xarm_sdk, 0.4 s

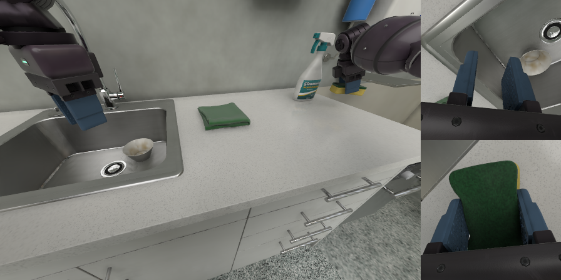R 781 -711 1003, -11 -43 -90, -86 49 -14, 54. L 623 131 1048, 0 0 -100, 70 71 0, 30. Camera 354 -22 1157, 79 -21 -58, -25 -97 0
right.set_servo_cartesian([780.8, -710.9, 1002.9, -171.3, -25.0, -123.7])
right.set_gripper_position(484)
left.set_servo_cartesian([622.6, 131.1, 1047.9, -179.9, -0.1, 135.5])
left.set_gripper_position(273)

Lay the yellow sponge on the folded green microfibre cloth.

right.set_servo_cartesian([782.3, -697.8, 1010.9, -171.5, -24.9, -123.7])
right.set_gripper_position(470)
left.set_servo_cartesian([622.6, 131.2, 1048.1, -179.9, -0.1, 135.5])
